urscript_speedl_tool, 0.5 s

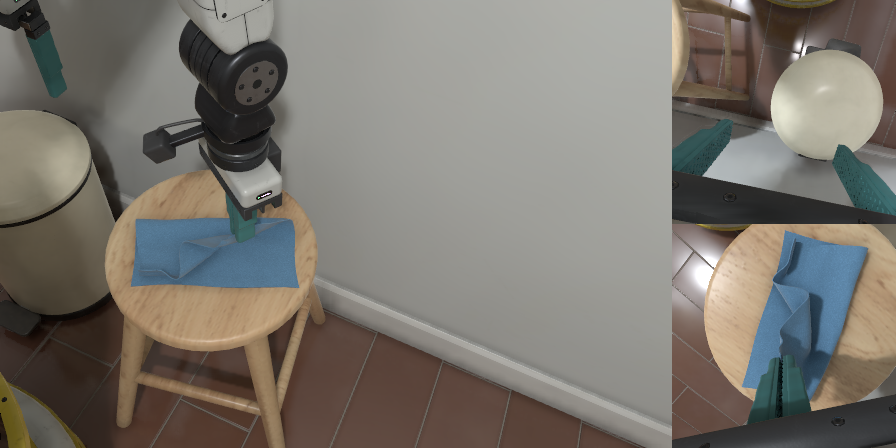R -55 586 406, 0 100 0, -55 0 84, 2. L -374 536 608, 0 100 0, -92 0 39, 110. Camera 1114, 9 81 58, 99 -11 0

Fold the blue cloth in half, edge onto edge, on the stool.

speedl(in_tool([-0.023, -0.047, 0.039, 0.00, 0.00, -0.26]), a=5) # right
rq_move(255) # right
speedl(in_tool([0.000, -0.001, 0.000, 0.00, 0.00, 0.00]), a=5) # left
rq_move(0) # left
